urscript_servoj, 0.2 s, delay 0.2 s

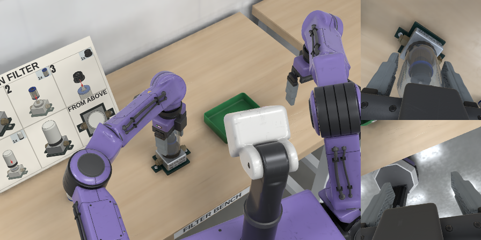R joints 170 -12 -28 106 41 -84 -8, 427 -367 256, 0 0 -100, 0 -100 0, 94. L joints 104 4 74 66 -40 -100 -57, 552 -29 91, 0 0 -100, -56 83 0, 71. Torso joints 654. Base. Camera -369 321 1300, 61 -25 -75, -40 -92 -2
servoj([2.9601, -0.2098, -0.4968, 1.8516, 0.7105, -1.4701, -0.1399]) # right
rq_move(0) # right
servoj([1.8164, 0.0731, 1.2933, 1.1462, -0.7013, -1.7410, -0.9953]) # left
rq_move(63) # left
set_torso([0.654])
set_base([0.000, 0.000, 0.0000])

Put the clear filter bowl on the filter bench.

servoj([2.9587, -0.2099, -0.4965, 1.8538, 0.7097, -1.4659, -0.1419]) # right
servoj([1.6816, 0.0994, 1.4935, 1.1508, -0.8377, -1.8908, -1.9307]) # left
set_torso([0.655])
set_base([0.000, 0.000, -0.0001])
